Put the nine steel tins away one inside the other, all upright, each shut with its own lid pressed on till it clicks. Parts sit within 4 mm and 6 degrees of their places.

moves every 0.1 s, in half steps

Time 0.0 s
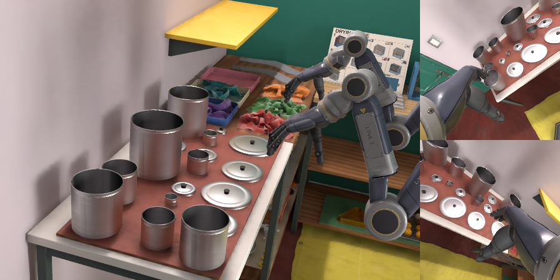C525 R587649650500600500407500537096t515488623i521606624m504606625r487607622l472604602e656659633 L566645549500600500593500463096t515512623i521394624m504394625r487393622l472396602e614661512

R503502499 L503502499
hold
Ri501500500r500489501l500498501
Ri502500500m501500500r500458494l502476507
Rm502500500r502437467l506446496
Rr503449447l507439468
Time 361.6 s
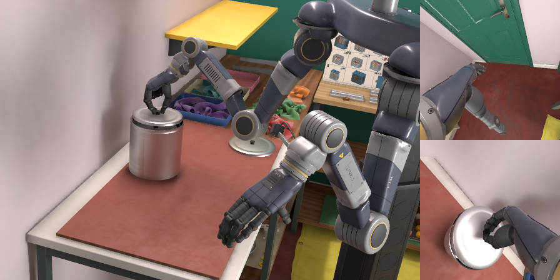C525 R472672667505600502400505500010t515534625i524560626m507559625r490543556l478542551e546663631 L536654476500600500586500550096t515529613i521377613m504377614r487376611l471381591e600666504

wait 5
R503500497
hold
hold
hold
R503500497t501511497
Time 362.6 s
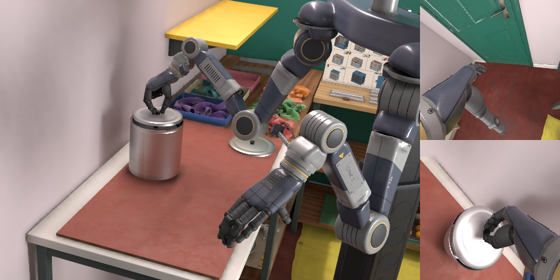C525 R472672667505600503400505500010t515534625i524560626m507559625r490543556l478542551e546663631 L536654476500600500586500550096t515529613i521377613m504377614r487376611l471381591e600666504

R501500496503498499500
R501502496504498499500
R501502496506500500500
R503504497504500499500
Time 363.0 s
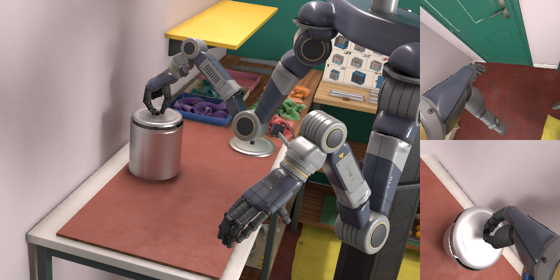C525 R472672667506600505400506499010t515534625i524559626m507559625r490543556l478542551e546663630 L536654476500600500586500550096t515529613i521377613m504377614r487376611l471381591e600666504

R503506497503500499500
R503508499
R503508499
R503508499
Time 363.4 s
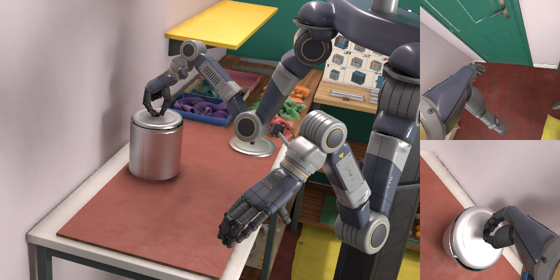C525 R472674667506600507400506499010t515534625i524559626m507559625r490543556l478542551e547663630 L536654476500600500586500550096t515529613i521377613m504377614r487376611l471381591e600666504

R505508498
R505508498
R503508499
R501508498
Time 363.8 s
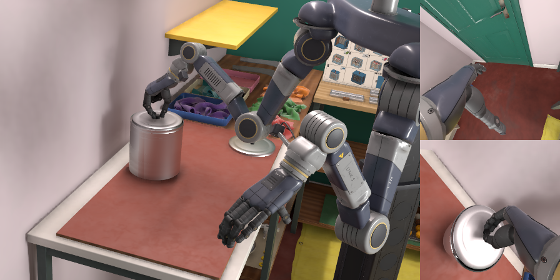C525 R472676667506600506400506499010t515534625i524559626m507559625r490543556l478542551e548664630 L536654476500600500586500550096t515529613i521377613m504377614r487376611l471381591e600666504

R503506499
R503504499
R503504499
hold
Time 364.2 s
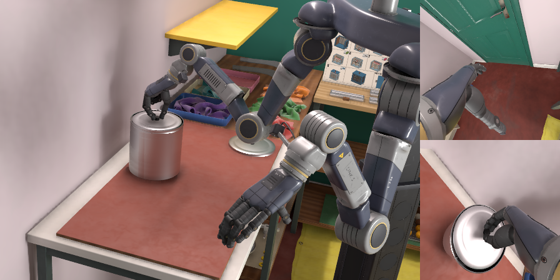C525 R472677667506600507400506499010t515534625i524559626m507559625r490543556l478542551e549664630 L536654476500600500586500550096t515529613i521377613m504377614r487376611l471381591e600666504

hold
hold
R503502499
R502504501502500501500
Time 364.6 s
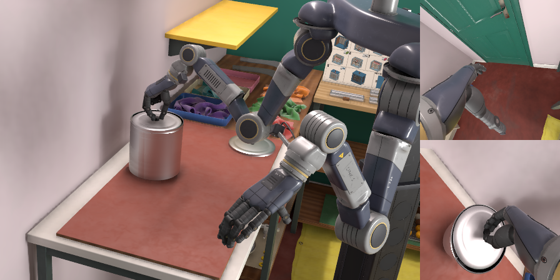C525 R472677667506600507400506499010t515534625i524559626m507559625r490543556l478542551e549664630 L536654476500600500586500550096t515529613i521377613m504377614r487376611l471381591e600666504

R503504499
R503504499
R503504499500500500500
R503506499
